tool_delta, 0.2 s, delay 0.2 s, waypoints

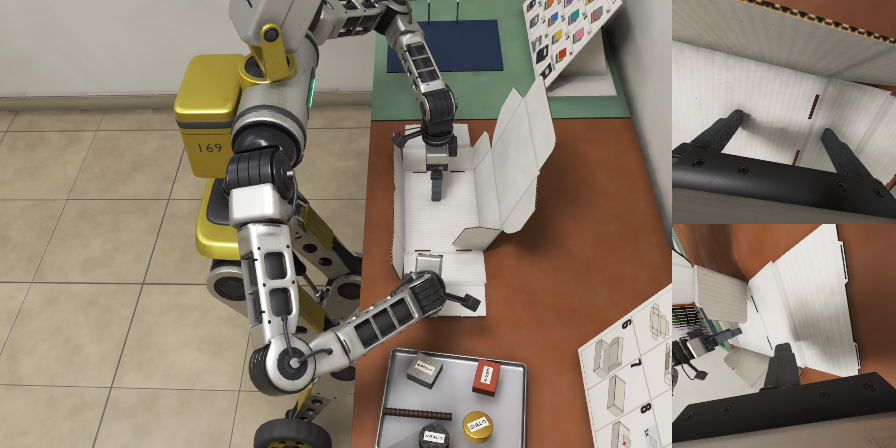R 100 1179 918, 13 68 72, -12 73 -67, 0. L 138 1206 1226, 0 100 0, 6 0 100, 109. Base. Camera 1221, -6 74 67, 100 7 0

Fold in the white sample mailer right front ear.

R456516494501505505500 L500500511500500500501 B500500500
